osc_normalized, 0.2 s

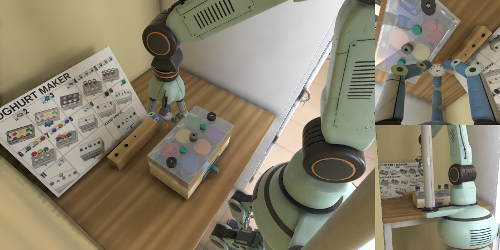R 370 107 1032, 1 0 -100, 100 9 1, 27, tips 0 -22 146, 18 10 145, -19 11 145. Base. Camera 85 437 1527, 34 -53 -78, -81 -59 4

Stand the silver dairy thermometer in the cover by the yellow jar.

[-0.243, -0.085, 0.077, 0.000, 0.000, 0.000, 0.82, 0.000, 0.000, 0.000, 0.000, 0.000, 0.000, 0.000, 0.000, 0.000, 0.000, 0.000, 0.000]
